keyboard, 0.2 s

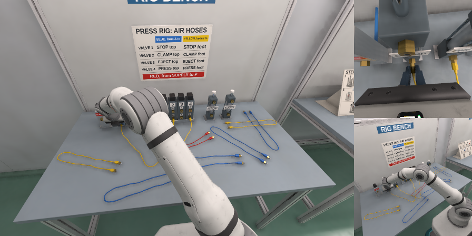R -326 576 637, -5 88 48, 99 0 10, 12. Base. Head -6 40. Camera 1431, 0 64 77, 100 0 0

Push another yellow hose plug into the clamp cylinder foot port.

> s2 x12
